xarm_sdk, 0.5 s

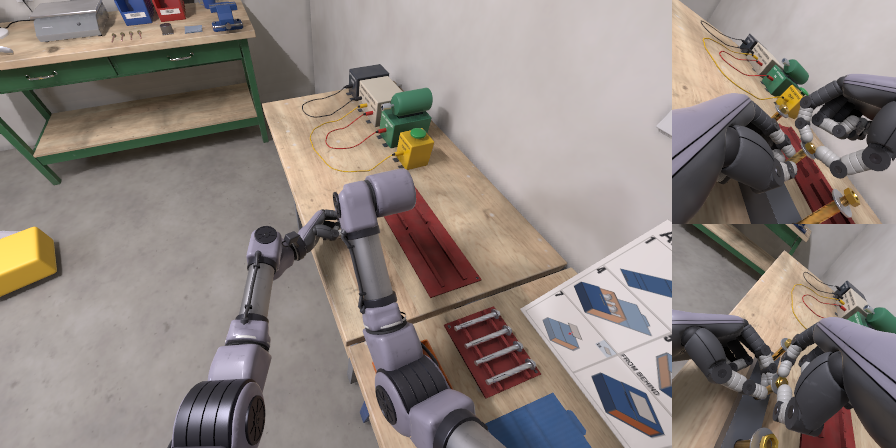R 659 -194 898, 1 0 -100, 100 -5 1, 1, tips 14 35 108, 22 57 111, 5 45 62, -12 43 56, -28 40 51. L 662 -181 871, -24 -96 -16, -97 25 0, 4, tips 15 -38 123, 21 -57 125, 5 -57 125, -11 -41 61, -27 -38 55. Base. Head -16 52. Camera 234 -19 1457, 60 -17 -78, -27 -96 0
right.set_servo_cartesian([659.3, -194.0, 898.2, 179.5, -0.2, 86.9])
right.set_gripper_position(13)
right.move_thumb(13.8, 34.7, 108.3)
right.move_index(21.8, 57.4, 110.8)
right.move_middle(5.0, 44.8, 62.4)
right.move_ring(-11.8, 42.9, 56.1)
right.move_little(-27.7, 39.8, 50.7)
left.set_servo_cartesian([661.7, -181.0, 870.7, 179.5, -80.7, -103.7])
left.set_gripper_position(33)
left.move_thumb(14.9, -38.3, 123.5)
left.move_index(21.3, -56.9, 125.3)
left.move_middle(5.0, -57.0, 124.9)
left.move_ring(-11.5, -40.9, 60.8)
left.move_little(-27.3, -38.5, 55.0)
base.move(0.0, 0.0, 0.0)
head.move(-15.6, 51.7)

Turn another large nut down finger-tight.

right.set_servo_cartesian([656.3, -196.9, 895.5, 179.8, 0.1, 87.0])
right.set_gripper_position(86)
right.move_thumb(13.8, 27.7, 108.4)
right.move_index(22.0, 65.5, 109.9)
right.move_middle(5.0, 44.8, 64.4)
right.move_ring(-11.8, 41.9, 57.1)
right.move_little(-27.3, 39.1, 51.4)
left.set_servo_cartesian([659.0, -184.8, 870.5, 179.3, -80.9, -103.7])
left.set_gripper_position(0)
left.move_thumb(16.0, -42.5, 122.4)
left.move_index(21.3, -51.9, 123.7)
left.move_middle(5.0, -55.9, 124.6)
left.move_ring(-11.6, -40.8, 60.9)
left.move_little(-27.3, -38.5, 55.1)
base.move(0.1, 0.0, 0.0)
